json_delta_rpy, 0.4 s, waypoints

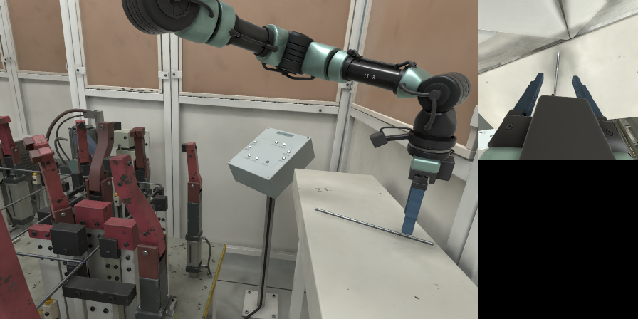R 431 -303 918, 13 5 -99, -93 -34 -14, 60. Camera -143 -479 1173, 60 75 -30, 79 -61 5

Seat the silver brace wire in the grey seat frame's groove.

{"arm": {"position": {"x": 6.4, "y": -0.7, "z": -11.9}, "grip": 0.27}}
